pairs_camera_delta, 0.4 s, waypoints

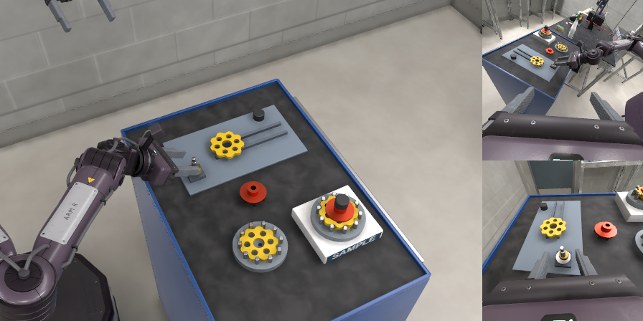R -126 4 1276, 66 3 75, 57 64 -52, 50. L -353 -325 1283, 49 87 -1, -67 37 -65, 110. Base. Camera 1055, 1 -64 -77

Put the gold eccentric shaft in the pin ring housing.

R: position x=+16 y=+1 z=+21 rotation rx=+0.1 ry=+0.0 rz=+0.0 grip=-22 | L: position x=+0 y=+0 z=+0 rotation rx=+0.1 ry=+0.1 rz=-0.1 | base forward=+0 left=+0 turn_left=+0.0
